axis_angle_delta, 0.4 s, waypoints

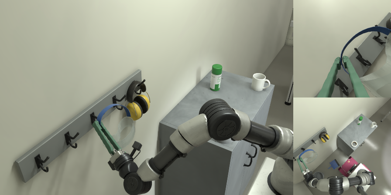R 679 370 453, 89 -32 33, -6 -80 -60, 3. Camera 4 1007 1212, 47 -67 -58, -83 -56 -3

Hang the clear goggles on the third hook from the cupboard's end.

position: 4.0 -0.1 -1.6; rotation: -0.07 -0.09 0.99 0.6; gripper: 0.0
